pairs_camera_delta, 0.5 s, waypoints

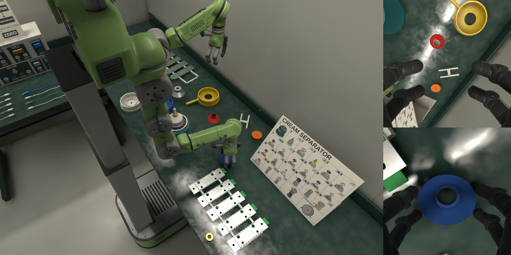R 190 163 1306, 2 63 77, -8 -77 63, 72, tips 18 -44 147, 18 44 147, -18 44 147, -18 -44 147. L 124 -348 1251, 2 64 77, 47 -69 56, 57, tips 19 37 137, 18 -37 137, -18 -37 137, -18 36 137. Base. Camera 1919, -2 -64 -77

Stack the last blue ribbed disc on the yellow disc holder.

R: position x=-1 y=+1 z=+0 rotation rx=-0.4 ry=+0.5 rz=+0.3 grip=-19 thumb thumb_x=+0 thumb_y=+11 thumb_z=+0 index index_x=+0 index_y=-11 index_z=+0 middle middle_x=+0 middle_y=-11 middle_z=+0 ring ring_x=+0 ring_y=+11 ring_z=+0 | L: position x=+0 y=+1 z=-1 rotation rx=-0.3 ry=-0.3 rz=-0.6 grip=+1 thumb thumb_x=+0 thumb_y=+0 thumb_z=+0 index index_x=+0 index_y=+0 index_z=+0 middle middle_x=+0 middle_y=+0 middle_z=+0 ring ring_x=+0 ring_y=+0 ring_z=+0 | base forward=+0 left=+0 turn_left=+0.0
